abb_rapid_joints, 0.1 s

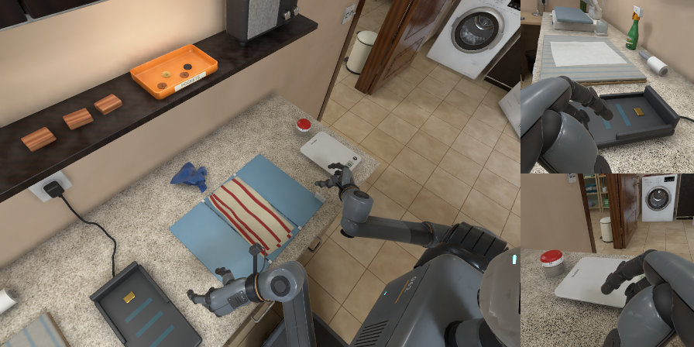R joints -21 47 -20 137 -24 -90 140, 440 -366 112, 69 -4 -72, 0 -100 6, 45, tips 17 4 124, 27 88 125, 6 44 75, -13 40 66. L joints -8 1 -41 123 -63 -100 121, 456 168 141, 70 4 -71, 1 -100 -5, 46, tips 17 -3 123, 27 -89 125, 6 -44 75, -13 -40 66. Torso joints 716. Camera 286 251 901, 33 -47 -82, -73 -68 9
T_ROB_R: MoveAbsJ [-20.7,47.5,-20.4,137.0,-24.1,-90.2,140.4], vmax, fine, tool0;
T_ROB_R: g_MoveTo 45.2;
T_ROB_R: Set_thumb [16.6,4.4,123.8];
T_ROB_R: Set_index [27.3,88.4,125.1];
T_ROB_R: Set_middle [5.6,43.7,74.8];
T_ROB_R: Set_ring [-13.1,40.0,66.1];
T_ROB_L: MoveAbsJ [-7.6,0.6,-40.7,122.9,-62.9,-100.1,120.7], vmax, fine, tool0;
T_ROB_L: g_MoveTo 46.3;
T_ROB_L: Set_thumb [16.8,-3.3,123.5];
T_ROB_L: Set_index [27.4,-88.8,125.1];
T_ROB_L: Set_middle [5.6,-43.5,74.8];
T_ROB_L: Set_ring [-13.1,-39.9,66.3];
Set_torso [716.1];

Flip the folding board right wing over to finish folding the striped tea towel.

T_ROB_R: MoveAbsJ [-17.8,47.9,-17.3,137.4,-20.0,-91.7,137.3], vmax, fine, tool0;
T_ROB_R: g_MoveTo 46.0;
T_ROB_R: Set_thumb [16.7,3.9,123.7];
T_ROB_R: Set_index [27.0,88.9,125.1];
T_ROB_R: Set_middle [5.6,43.8,74.2];
T_ROB_R: Set_ring [-13.3,40.0,66.3];
T_ROB_L: g_MoveTo 46.7;
T_ROB_L: Set_thumb [16.9,-3.0,123.4];
T_ROB_L: Set_index [27.2,-89.1,125.1];
T_ROB_L: Set_middle [5.6,-43.5,74.9];
T_ROB_L: Set_ring [-13.3,-40.0,66.0];
